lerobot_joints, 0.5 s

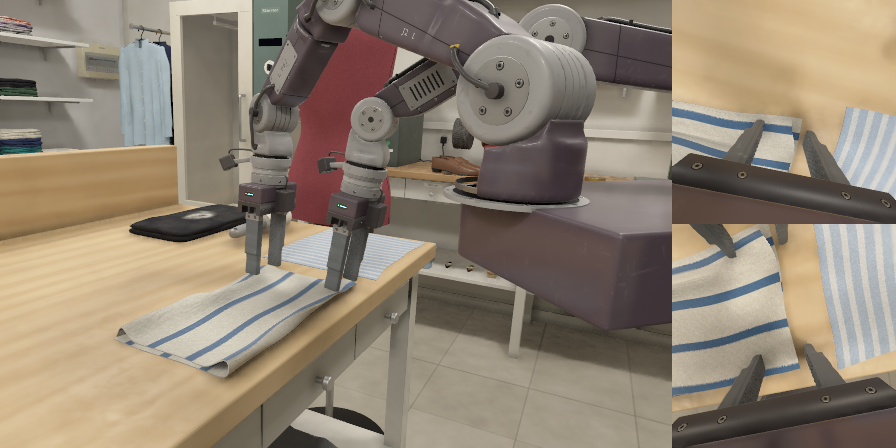R joints -56 69 54 1 48 11, 365 273 880, 8 14 -99, 70 -71 -4, 56. L joints 23 56 81 -5 41 26, 475 383 878, 0 6 -100, 71 -70 -4, 56. Torso joints 708. Camera -385 535 1154, 93 -31 -22, -31 -95 4
{"right_j1.pos": -56.3, "right_j2.pos": 68.7, "right_j3.pos": 54.2, "right_j4.pos": 0.5, "right_j5.pos": 47.8, "right_j6.pos": 11.4, "right_grip.pos": 51, "left_j1.pos": 23.3, "left_j2.pos": 56.5, "left_j3.pos": 81.3, "left_j4.pos": -5.0, "left_j5.pos": 40.9, "left_j6.pos": 25.6, "left_grip.pos": 51, "t1.pos": 707.7}

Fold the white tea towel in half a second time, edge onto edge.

{"right_j1.pos": -56.3, "right_j2.pos": 69.8, "right_j3.pos": 53.2, "right_j4.pos": 0.5, "right_j5.pos": 47.5, "right_j6.pos": 11.5, "right_grip.pos": 51, "left_j1.pos": 23.4, "left_j2.pos": 57.4, "left_j3.pos": 81.0, "left_j4.pos": -5.0, "left_j5.pos": 40.3, "left_j6.pos": 25.6, "left_grip.pos": 51, "t1.pos": 707.7}
